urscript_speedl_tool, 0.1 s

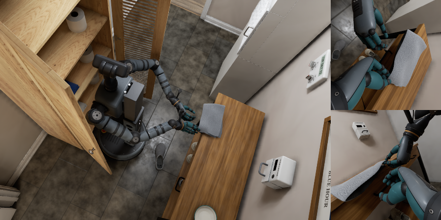R 425 1629 641, 93 31 -21, -11 -31 -94, 31, tips 15 24 125, 21 70 125, 4 70 125, -12 71 121, -28 72 109. L 437 1572 518, 95 13 -30, -6 -84 -54, 2, tips 15 -35 126, 22 -53 126, 4 -52 126, -13 -48 123, -28 -49 109. Camera 2402, 12 92 38, 99 -13 0

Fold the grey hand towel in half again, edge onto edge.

speedl(in_tool([-0.014, 0.021, 0.007, -0.05, 0.05, 0.66]), a=5) # right
rq_move(172) # right
set_thumb([0.000, 0.000, 0.000]) # right
set_index([0.000, 0.000, 0.000]) # right
set_middle([0.000, 0.000, 0.000]) # right
set_ring([0.000, 0.000, 0.000]) # right
set_little([0.000, 0.000, 0.000]) # right
speedl(in_tool([0.000, 0.000, 0.000, 0.00, 0.00, 0.00]), a=5) # left
rq_move(255) # left
set_thumb([0.000, 0.000, 0.000]) # left
set_index([0.000, 0.000, 0.000]) # left
set_middle([0.000, 0.000, 0.000]) # left
set_ring([0.000, 0.000, 0.000]) # left
set_little([0.000, 0.000, 0.000]) # left
